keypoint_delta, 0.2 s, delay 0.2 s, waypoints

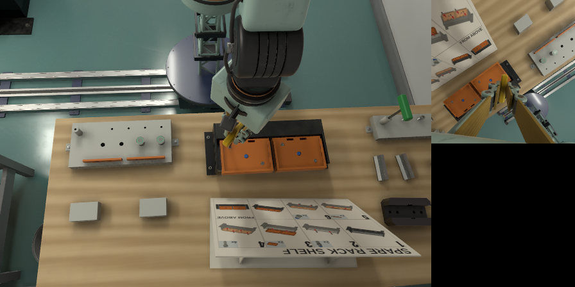R 88 675 261, 0 100 0, -77 0 64, 17. Base. Camera 871, 6 94 32, 100 -6 0

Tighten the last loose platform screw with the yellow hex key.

R500501500487501510513501488 B500499500
